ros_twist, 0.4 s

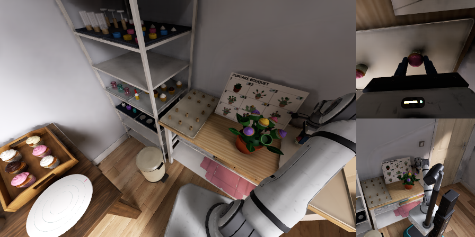R 607 -370 46, -4 -17 -98, 97 -25 0, 42. Base. Camera -1 177 641, 64 23 -74, 34 -94 0

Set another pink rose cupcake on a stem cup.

twist: {linear: {x: -0.010, y: 0.037, z: 0.112}, angular: {x: -0.11, y: 0.02, z: -0.04}}
gripper: {position: 0.032}
cmd_vel: {linear: {x: 0.000, y: 0.000}, angular: {z: 0.000}}
